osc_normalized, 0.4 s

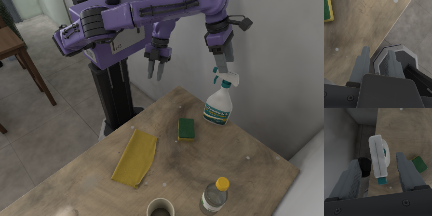R 612 50 299, 41 12 -91, 29 -96 0, 58. L 384 -69 166, 18 -38 -91, -90 -43 0, 28. Camera 867 -504 755, -45 45 -77, 70 72 1

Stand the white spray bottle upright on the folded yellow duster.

[0.105, 0.030, -0.236, 0.000, 0.000, 0.000, -0.23, 0.000, 0.000, 0.000, 0.000, 0.000, 0.000, 0.41]
